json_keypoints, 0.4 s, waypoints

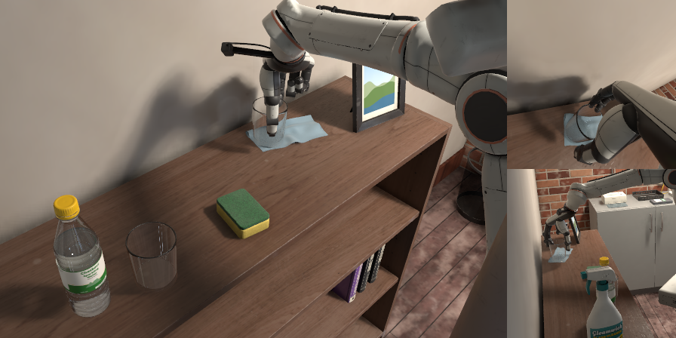R 637 340 1026, 0 0 -100, 100 -3 0, 98, tips 22 7 177, 34 127 178, 9 126 178, -14 58 87, -30 56 79. Camera -340 378 1631, 79 0 -62, 3 -100 3
{"arm": {"points": [636.8, 339.8, 1145.7, 577.8, 341.8, 1025.6, 696.2, 337.9, 1025.8], "thumb": [21.8, 6.8, 176.8], "index": [34.0, 127.0, 178.1], "middle": [8.7, 126.0, 178.4], "ring": [-14.0, 57.9, 86.9], "little": [-30.1, 55.5, 79.0]}}

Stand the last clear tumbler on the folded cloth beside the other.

{"arm": {"points": [635.3, 340.0, 1166.1, 576.2, 342.0, 1046.0, 694.8, 338.1, 1046.3], "thumb": [21.8, 5.2, 176.7], "index": [34.0, 127.1, 178.1], "middle": [8.6, 127.3, 178.4], "ring": [-14.0, 57.7, 92.3], "little": [-30.0, 54.6, 83.6]}}
